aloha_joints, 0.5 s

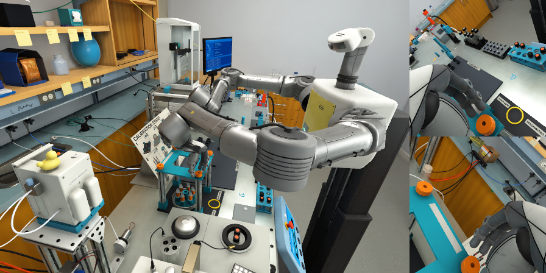R joints 83 42 -81 106 53 -68 73, 698 -18 247, 0 -2 -100, 96 28 0, 38, tips 14 23 134, 26 78 135, 7 78 135, -11 45 67. L joints 84 61 -77 100 131 -71 -71, 580 166 243, 0 2 -100, 49 87 1, 39, tips 14 -24 134, 26 -79 136, 6 -79 135, -11 -43 68. Torso joints 857. Base. Camera 528 829 731, 4 -89 -46, -100 -6 3
[1.467, 1.062, -1.348, 1.747, 2.287, -1.237, -1.233, 0.37, 0.014, -0.024, 0.134, 0.026, -0.079, 0.136, 0.006, -0.079, 0.135, -0.011, -0.043, 0.068, 1.457, 0.739, -1.410, 1.845, 0.921, -1.182, 1.280, 0.37, 0.014, 0.023, 0.134, 0.026, 0.078, 0.135, 0.007, 0.078, 0.135, -0.011, 0.045, 0.067, 0.857, 0.000, 0.000, 0.000]

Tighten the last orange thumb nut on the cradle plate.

[1.643, 1.275, -1.726, 2.160, 1.664, -0.550, 0.001, 0.38, 0.014, -0.024, 0.134, 0.026, -0.079, 0.135, 0.006, -0.079, 0.134, -0.011, -0.043, 0.071, 1.467, 0.791, -1.344, 1.654, 1.616, -0.829, -0.014, 0.38, 0.014, 0.023, 0.134, 0.026, 0.078, 0.135, 0.006, 0.079, 0.135, -0.011, 0.044, 0.070, 0.858, 0.000, 0.000, 0.000]
